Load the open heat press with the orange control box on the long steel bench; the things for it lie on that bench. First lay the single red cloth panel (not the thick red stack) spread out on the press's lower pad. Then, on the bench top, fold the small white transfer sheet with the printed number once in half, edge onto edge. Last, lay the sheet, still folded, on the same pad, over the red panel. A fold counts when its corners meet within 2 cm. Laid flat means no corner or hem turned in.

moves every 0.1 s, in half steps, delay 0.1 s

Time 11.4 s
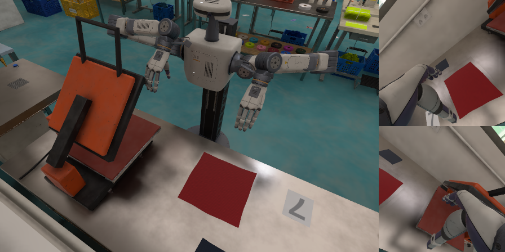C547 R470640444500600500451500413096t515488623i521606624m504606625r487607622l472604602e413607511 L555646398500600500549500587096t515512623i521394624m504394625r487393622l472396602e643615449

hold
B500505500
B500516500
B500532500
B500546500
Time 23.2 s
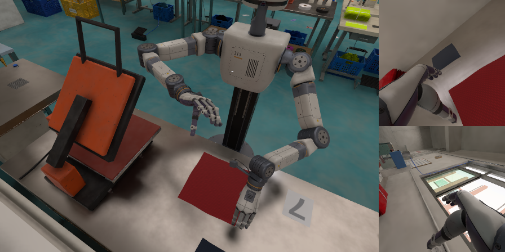C547 R514624361512544411563427473096t515488623i521606624m504606625r487607622l472604602e452627482 L554717333500600500546500589096t515512623i521394624m504394625r487393622l472396602e637676396

L470500517 B499517500
L470500517 B499516500
L474500516 B500516500
L473500514 B501515500
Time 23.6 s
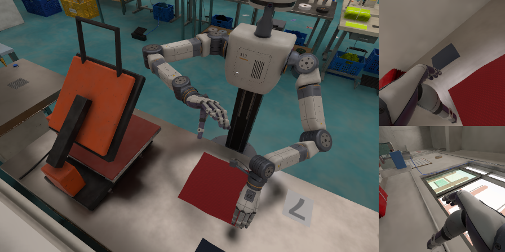C547 R520624358511544411563427473096t515488623i521606624m504606625r487607622l472604602e458627479 L554717333500600500546500589096t515512623i521394624m504394625r487393622l472396602e639677393

L474500511 B500514500
L476500511 B500512500
L481498513 B500511500
L484500510 B500509500
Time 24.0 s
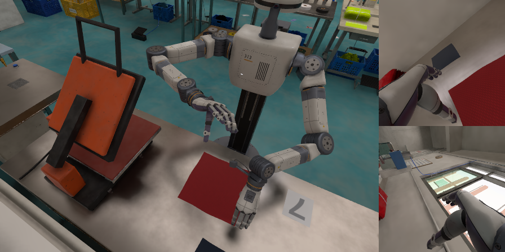C547 R525624355511544411563427473096t515488623i521606624m504606625r487607622l472604602e463627476 L554717333500600500546500589096t515512623i521394624m504394625r487393622l472396602e640678390

L486500507 B500507500
L489500506 B500506500
L491500505
B500502500
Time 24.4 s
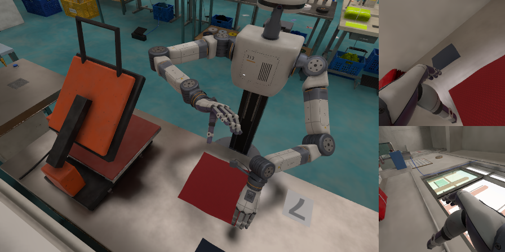C547 R527624354512544411563427473096t515488623i521606624m504606625r487607622l472604602e466627474 L554717333500600500546500589096t515512623i521394624m504394625r487393622l472396602e641678389

hold
hold
hold
L500500500
hold
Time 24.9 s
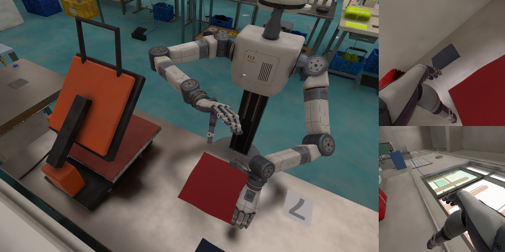C547 R527624354512544411563427473096t515488623i521606624m504606625r487607622l472604602e466627474 L554717333500600500546500589096t515512623i521394624m504394625r487393622l472396602e641678389

hold
R490510491503506497500t500511501i500489501m500488500r500488500l500491505 Lt500489501i500511501m500512500r500512500l500509504
R480524480507514491500 L500502500
R469538467512522485500t500513501i500487500m500488500r500489500l501491504 L500504500t500487501i500513500m500512500r500511500
R460548459515526482500t500512500i500489500m500488500r500488500l501491503 L502506499t500488500i500511500m500512500r500512500l501508503
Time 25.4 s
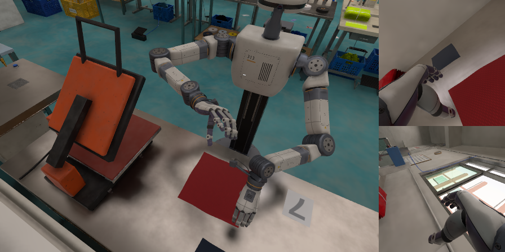C547 R525627352508546412558426467082t515498624i521595625m504595625r488596622l472596606e466629474 L554718333500600500546500589082t515502624i521405625m504405625r488404622l472404606e641678389

R455556459517530483500t500512500i500488500m500488500r500488500l500492502 L501506497t500488500i500512500m500512500r500512500l501514503
R455562463519530482500t500511500i500488500m500488500r500489500l500485501 Lt500489500i500512500m500512500r500512500
R457568469519528482500t500511500i500489500m500489500r500489500 L500504500t500489500i500511500m500511500r500511500l500507501
R456574471519528482500t500504500i500498500m500499500r500494500l500494500 Lt500496500i500502500m500501500r500506500l500505500
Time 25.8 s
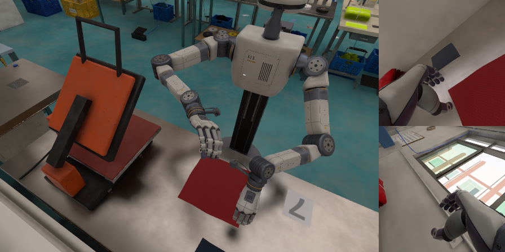C547 R516639344498556417541425448053t515512625i521579625m504581625r488582622l473581609e469636470 L554719333500600500546500589053t515488625i521421625m504419625r488419622l473417609e641678389

R458574479522528484500t501516498i500492499m500496499r500495500l500498500 L500504500t501484498i500508499m500504499r500504500l500505500
R463576486524528483500t500503500i500498500m500497500e510516488 L499504498t500497500i500502500m500503500r500502500
R465580491524528485500t500505499i500495499e510514488 L502506499t500493499i500506500m500504500
R466588493524528485500t499496500i500501500e513524489 Lt499504500i500499500
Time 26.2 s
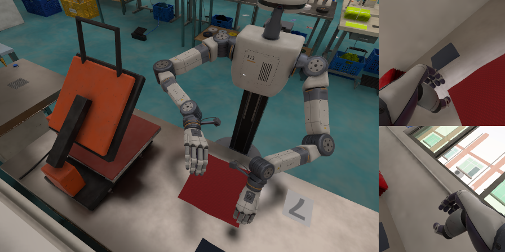C547 R507654340491569428521430431037t515523624i521573625m504575625r488575622l473577609e471641467 L554719333500600500546500589037t516477624i521427625m504425625r488425622l473423609e641679389

R470588498524526485500t500497500e513524489 L502504499
R474584505524526485500e511518490 L499504498t500504501
R478582510527524486500 L500506500
R481586513529524485500 L500504500
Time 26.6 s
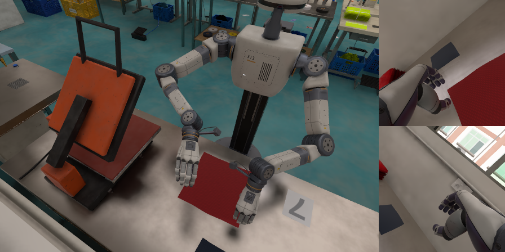C547 R501672341487581443500442419040t515520624i521574625m504575625r488575622l473577609e474645465 L554720332500600500546500589040t515480624i521426625m504426625r488425622l473423609e641679389

R483590517529524485500 L500504500
R484594521527524486500 L501504497
R488594526527522486500e514522491 L500506500
R492592531529522485500e513516489
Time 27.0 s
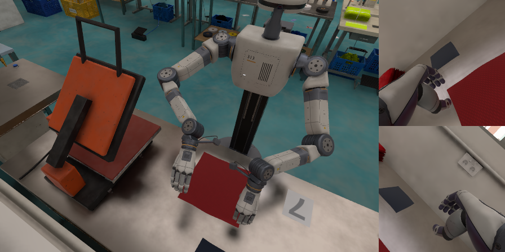C547 R498688345487590459483457411040t515519624i521574625m504575625r488575622l473577609e476649463 L554721332500600500546500589040t515481625i521426625m504426625r488425622l473423609e641679389

R495586534531520487500 L500504500
R501588538531520487500 L502504499
R502590542531520487500 L502504499
R502586542529518487500 L500504500
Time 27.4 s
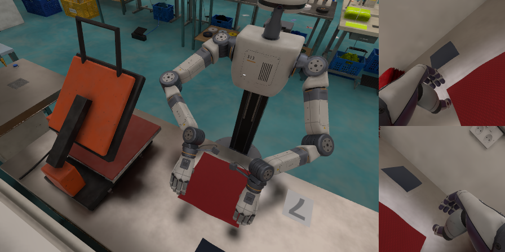C547 R498708353493598482465481408040t515519624i521574625m504575625r488575622l473577609e479653462 L555722332500600500546500589040t515481625i521426625m504426625r488425622l473423609e641680390

R501574538526516489500e512516493 L500504500
R504556528520512491500 L500504500
R501532515511506496500
R500512506506502498500
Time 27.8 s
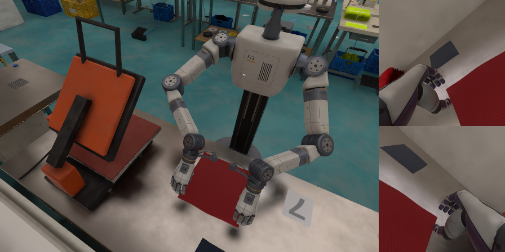C547 R498722361500600499455499411040t515519624i521574625m504575625r488575622l473577609e481657461 L555723332500600500546500589040t515481625i521426625m504426625r488425622l473423609e641680390

hold
R500498500
hold
R500510500 L500510500
R500526500 L498526501
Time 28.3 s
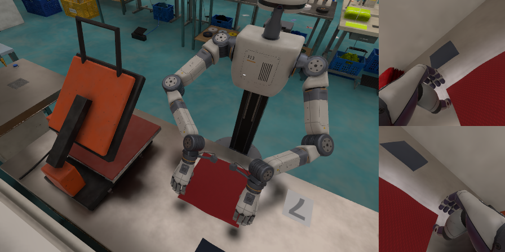C547 R498723361500600500455500411040t515519624i521574625m504575625r488575622l473577609e482658460 L555723332500600500546500589040t515481625i521426625m504426625r488425622l473423609e641680390

R500544500 L497544503502498499500
R500552500 L497552503
R501550502 L499548503
R501538502 L500538500
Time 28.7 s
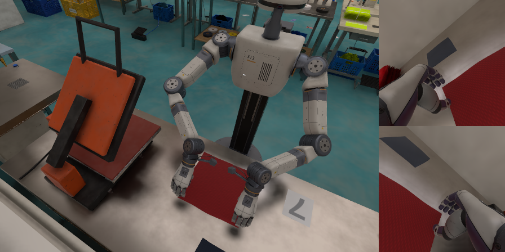C547 R498730361500600500455500411040t515519624i521574625m504575625r488575622l473577609e484661460 L554730333500600501545499589040t515481625i521426625m504426625r488425622l473423609e640682392

R500524500 L501524502
hold
L500502500
hold
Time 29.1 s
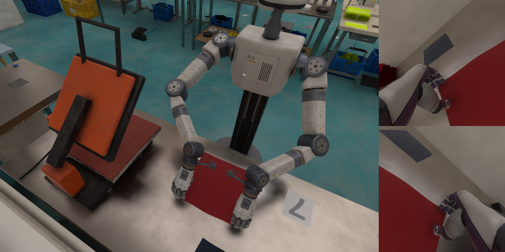C547 R498735361500600500455500411040t515519624i521574625m504575625r488575622l473577609e486664460 L554735333500600501545499589040t515481625i521426625m504426625r488425622l473423609e639684393

hold
R500502500 L500502500
R500504500 L500504500
R500506500 L500506500
R500508500 L500506500
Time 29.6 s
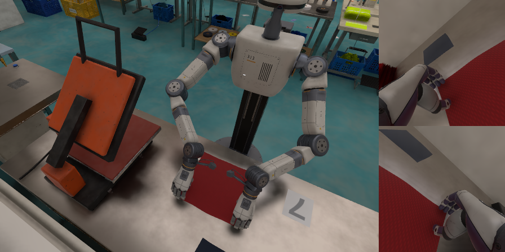C547 R498736361500600500455500411040t515519624i521574625m504575625r488575622l473577609e486664460 L554736333500600501545499589040t515481625i521426625m504426625r488425622l473423609e639684393

R501508502 L500508500
R501508502 L500508500
L500506500
hold
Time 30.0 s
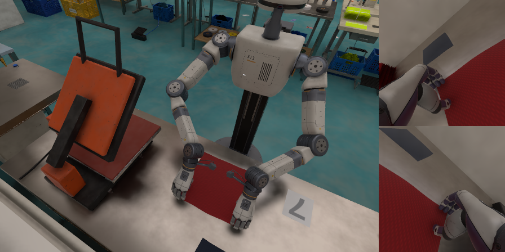C547 R498737361500600500455500411040t515519624i521574625m504574625r488575622l473577609e486665460 L554737333500600501545499589040t515481625i521426625m504426625r488425622l473423609e639684393

hold
hold
R500506500 L500506500t500500499
hold
R500508500t499500501 L500508500i500499501
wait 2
Rt500499500 L500510500
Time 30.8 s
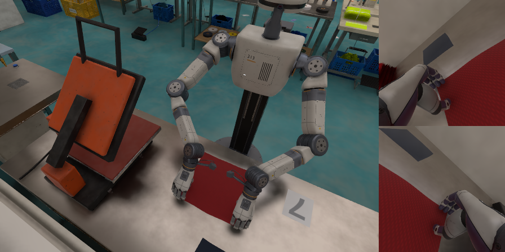C547 R498737361500600500455500411039t515520625i521574625m504574625r488575622l473577609e486665460 L554737333500600500545500589040t515481624i521426626m504426625r488425622l473423609e639684393

Lt500500501
Li501498500
Rt500498500
Li501497500
Li500498500
Rt500504500i500496500m500495500r500495500l500495500 Lt500495500i500504500m500505500r500505500l500505500
hold
R498510501t500504500m500495500r500495500l500495500 Lt500495500i500505500m500505500r500505500l500505500
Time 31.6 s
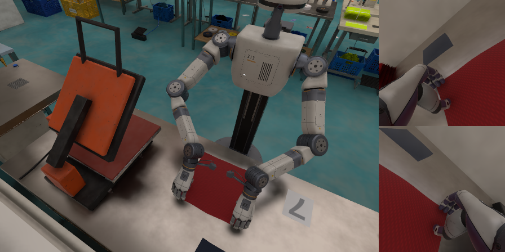C547 R498737361500600500455500411038t515520624i521573625m504573625r488574622l473576609e486665460 L554737333500600500545500589038t515480625i521426625m504427625r488426622l473424609e639684393

Rt501504500i500496500m500495500r500494500l500495500 Lt500495500i500505500m500505500r500505500l500505500
Rt501504500m500495500l500495500 Lt500495500i500505500m500505500r500505500l500505500
Rt500504500i500496500m500495500r500494500l500495500 Lt500495500i500505500m500505500r500505500l500505500
R497508499t500504500i500496500m500495500r500494500l500495500 Lt501494500i500505500m500505500r500505500l500505500
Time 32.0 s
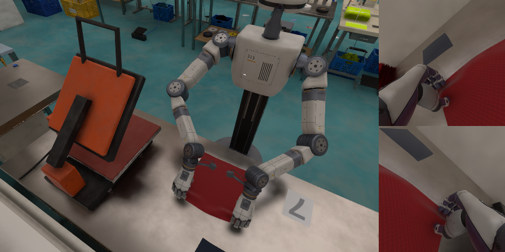C547 R499737361500600500455500411029t515523624i521568625m504566625r488566622l472569609e486665460 L554737333500600500545500589026t514474625i521433625m504434625r488433622l472431609e639684393

Rt500505500m500495500r500494500l500495500 Lt501494500i500505500m500505500r500505500l500505500
Rt500505500i500496500m500495500r500494500l500495500 Lt501494500i500505500m500505500r500505500l500505500
R497510499t500505500i500496500m500495500r500494500l500495500 Lt500494500i500505500m500505500r500505500l500505500
Rt500505500i500496500m500495500r500494500l500495500 Lt500494500i500505500m500505500r500506500l500505500
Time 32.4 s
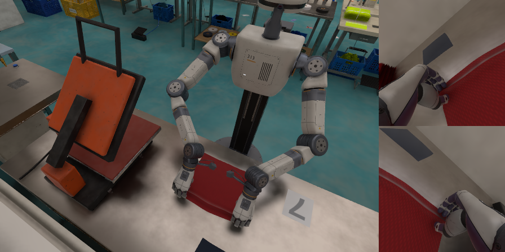C547 R499737361500600500455500411020t515527624i521563625m504560625r488559622l472562609e486665460 L554737333500600500545500589014t515469625i521439625m504440625r488440622l472437609e639684393

Rt500505500i500496500m500495500r500494500l500495500 Lt500493499i500505500m500505500r500506500l500505500
Rt501505500i500496500m500495500r500494500l500495500 Lt500493499i500505500m500505500r500506500l500505500
R497508499t501505500i500496500m500495500r500494499l500495500 Lt500494500i500505500m500505500r500506500l500505500
Rt501505500i500496500m500495500l500495500 Lt500495500i500505500m500505500r500506500l500505500
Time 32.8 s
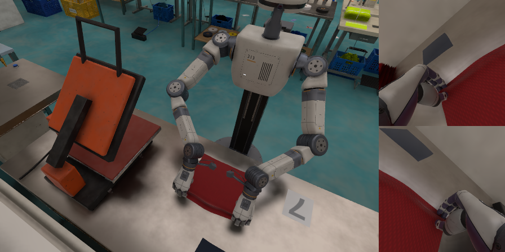C547 R499737361500600500455500411008t514533624i521558625m504554625r487551622l472556609e486665460 L554737333500600500545500589001t515462624i521446625m504446625r488447622l472444609e639684393

Rt500505500i500496500m500495500l501495500 Lt500493500i500506499m500505500l501505500
R497510499t500505500i500495500m500496500r500499500 Lt500496499i500504499m500501500l501504500
Rt500506500i500495500 Lt502481493i499511496m500505497
Rt500502499i500495499l500499500 Lt504467484i497519492m501509495
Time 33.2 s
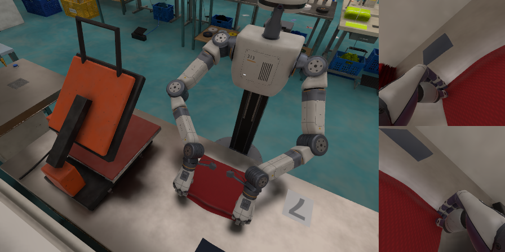C547 R499737361500600500455500411000t515536625i521553625m504549626r487547621l473550609e486665460 L554737333500600500545500589000t515461626i522447627m504450626r488453622l472450609e639684393

Rt500504499i500495499 L502510499t506457476i497525488m501512493
R498510501t502519493i499491496m501494497 Lt505459477i495524488m501511494
Rt504533486i498484493m501491495
Rt506543477i498479489m501487493
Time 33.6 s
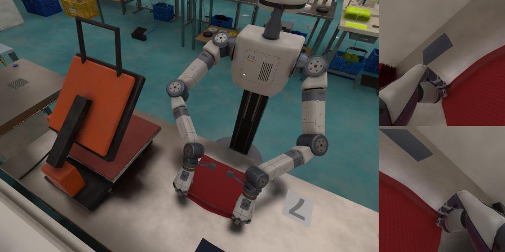C547 R498737361500600500455500411000t515536625i521551626m504548626r487547621l472549609e486665460 L554737333500600500545500589000t515458625i522447626m504451625r488453622l473451609e639684393

Rm501488493
R497508499
L502512499
Ri498478489
hold
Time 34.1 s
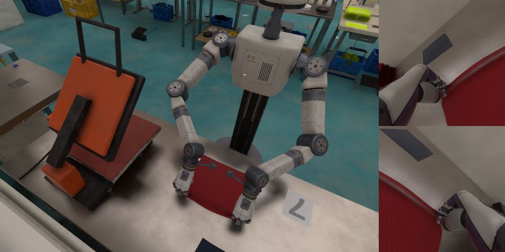C547 R499737361500600500455500411000t515540624i521551626m504547625r487547621l472549609e486665460 L554737333499600500545500589000t515458625i522447626m503452625r488453622l473451609e639684393

Ri498477489
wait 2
R496504501t505540478 L502506499
R498496501 L502498499
R498486501 L503486501
R501472502 L503474501
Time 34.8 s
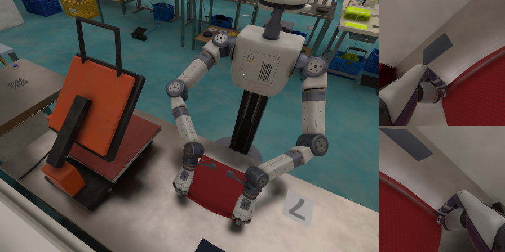C547 R498736361500600500455500411000t515540625i521552626m504547625r487547621l472549609e486665460 L554737333500600501545499589000t515458625i522447626m503452625r488453622l473451609e639684393

R501460504 L503460503
R504454505501500502500 L503454503499502498500
R501460504 L501458504
R501468502 L501468502
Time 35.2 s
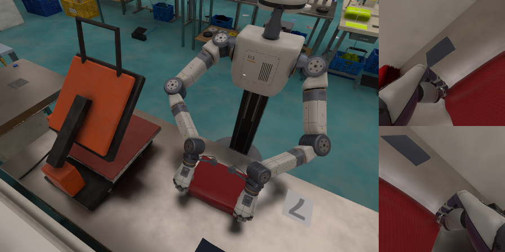C547 R499729362499600500455500411000t515540625i521552626m504547625r487547621l472549609e484662461 L555729334501600500546500589000t515457625i522447627m503452625r488453622l473451609e641683392

R500484500 L501484502
hold
R500500500
hold
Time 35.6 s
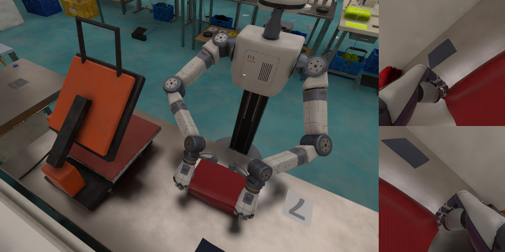C547 R499726362499600500455500411000t515541625i521552626m504547625r487547621l472549609e482661461 L555726334501600500546499589000t515457625i522447627m503452625r488453622l473451609e641682391

hold
hold
L500500500
hold
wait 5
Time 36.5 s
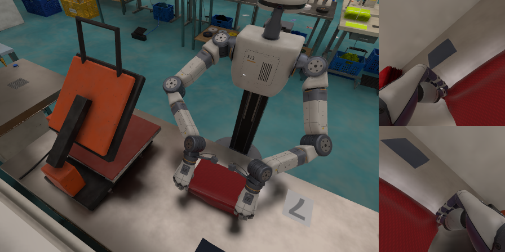C547 R499726362499600500455500411000t515541625i521552626m504547625r487547621l472549609e482660461 L555726334501600500546499589000t515457625i522447627m503452625r488453622l473451609e641682391

hold
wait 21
R505480509 L505480509
R511456519e479478512 L509456518
R516426532e467466520 L515428531
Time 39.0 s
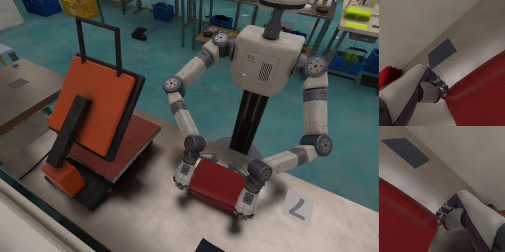C547 R499725363499600501455500411000t515541625i521552626m504547625r487547621l472549609e482660462 L555725334501600501546499589000t515457625i522447627m503452625r488453622l473451609e642682391

R521410539e466462523 L520412537
R522402543499502498500e466462525 L521402541
R525402544e470458522 L521400541501500502500
R524402549 L521404546
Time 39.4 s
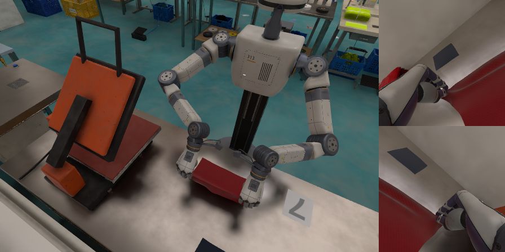C547 R503708370500600500454499411000t515541625i521552626m504547625r487547621l472549609e476653466 L559709341501600500546500589000t515457625i522447627m503452625r488453622l473451609e647679389

R526406554 L524406549
R527410563 L526410559e514474484
R527420569 L526416565
R529428579502502499500 L525428576500502500500
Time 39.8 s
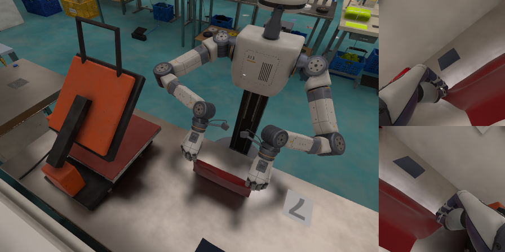C547 R508690380500600499454499411000t515541625i521552626m504547625r487547621l472549609e470646471 L563690351500600500545500589000t515457625i522447627m503452625r488453622l473451609e650674387

R529438585e477470532 L526438582
R530446593502502499500e478472533 L526444590502504499500e501486491
R528454596502502499500e481476535 L525452593e506468481
R530460600e483482534 L527458597e513446472
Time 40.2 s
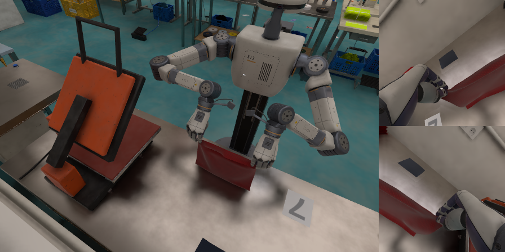C547 R513678394500600499453499412000t515541625i521552626m504547625r487547621l472549609e466640477 L568679365499600499546501589000t515457625i522447627m503452625r488453622l473451609e652672385

R529462598502502499500e486482531 L527460597499502498500e511430466
R527468586502502499500e489482523 L524466585e506430470
R521472571 L521472569502502499500e500440477
R517480551 L514480550e500450481
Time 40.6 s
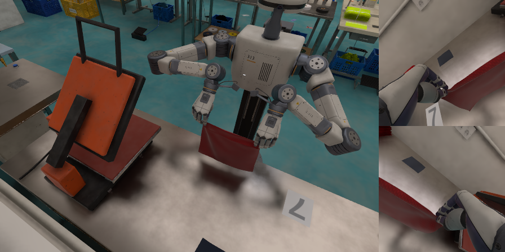C547 R519669416500600499452499413000t515541625i521552626m504547625r487547621l472549609e463637483 L573669385499600498548502588000t515457625i522447627m503452625r488453622l473451609e654660380

R511488536 L509486537e498456484
R507494519 L504492518e498470490
hold
L500500500
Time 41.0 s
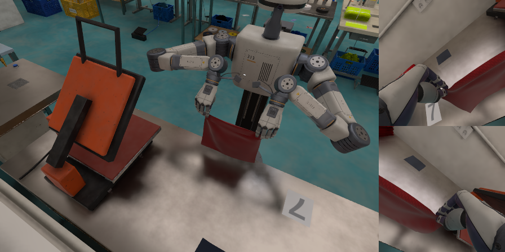C547 R522666424500600499451500413000t515541625i521552626m504547625r487547621l472549609e462635485 L576666393499600499548501588000t515457625i522447627m503452625r488453622l473451609e654652376

R499500498
hold
hold
B500498500
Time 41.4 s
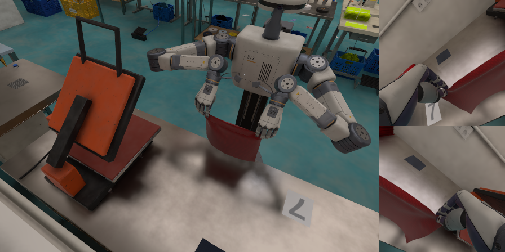C547 R522666424500600500451500413000t515541624i521552626m504547625r487547621l472549609e462635485 L576666393500600500548500588000t515457625i522447627m503452625r488453622l473451609e654651376

B500493500
B500485500
B500476500
B500467500
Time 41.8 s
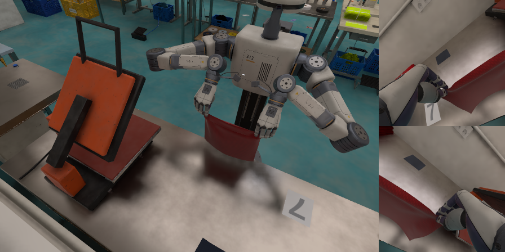C547 R520666425500600500451500413000t515541624i521552626m504547625r487547621l472549609e459635486 L574666394499600500548500587000t515457625i522447627m503452625r488453622l473451609e652652378

L495500504499500498500 B500459499
B500453499
B500447499
B501441500
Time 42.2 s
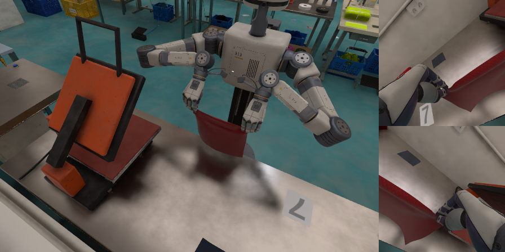C547 R508666432500600500451500413000t515541624i521552626m504547625r487547621l472549609e446635494 L562666401500600500549500587000t515457625i522447627m503452625r488453622l473451609e637652385

L498498501 B501436500
B500432499
B500428499
B501427499
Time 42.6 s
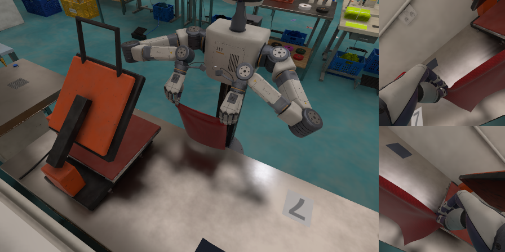C547 R483666445500600500451500413000t515541624i521552626m504547625r487547621l472549609e423635507 L537666415500600500549500587000t515457625i522447627m503452625r488453622l473451609e615651398

B501424499
B500426499
B500425499
B501428500
